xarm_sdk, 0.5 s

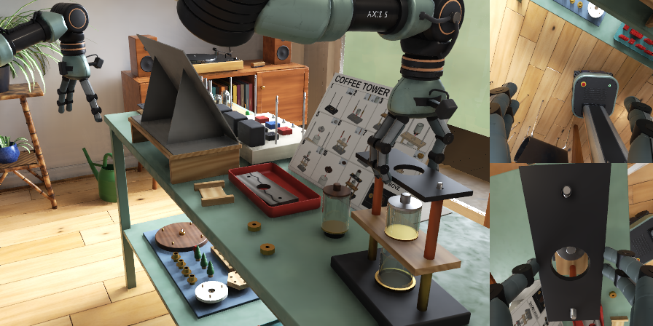R 427 -618 236, 1 2 -100, -83 55 0, 74, tips 0 -47 146, 12 44 147, -12 44 147. L 389 238 193, 0 0 -100, 0 -100 0, 126, tips 0 75 145, 12 -74 147, -12 -74 147. Base. Camera -304 -889 525, 72 60 -36, 64 -77 0
right.set_servo_cartesian([427.3, -617.9, 235.7, 179.8, 1.2, -123.6])
right.set_gripper_position(496)
right.move_thumb(0.0, -46.7, 145.6)
right.move_index(11.5, 44.0, 146.7)
right.move_middle(-11.5, 43.9, 146.8)
left.set_servo_cartesian([389.5, 238.2, 193.4, -179.9, 0.1, 0.0])
left.set_gripper_position(850)
left.move_thumb(0.0, 75.1, 145.4)
left.move_index(11.5, -74.1, 146.5)
left.move_middle(-11.5, -74.1, 146.5)
base.move(0.0, 0.0, 0.0)

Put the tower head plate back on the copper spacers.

right.set_servo_cartesian([427.7, -618.1, 230.6, 180.0, 0.9, -123.5])
right.set_gripper_position(396)
right.move_thumb(0.0, -18.2, 140.8)
right.move_index(11.5, 21.4, 143.9)
right.move_middle(-11.5, 20.3, 143.7)
left.set_servo_cartesian([389.5, 238.3, 193.3, -179.9, 0.1, 0.0])
